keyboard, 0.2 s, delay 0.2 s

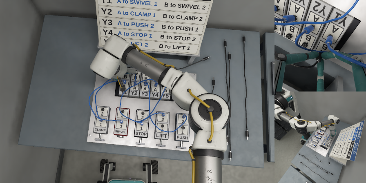R -58 1010 347, 17 95 25, -98 13 18, 6, tips 0 -10 198, 6 6 198, -8 6 198. Base. Camera 1083, -1 97 24, 100 1 0

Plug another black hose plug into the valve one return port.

> r1 z18 thumb 0 -11 2 index 12 7 3 middle -12 7 3
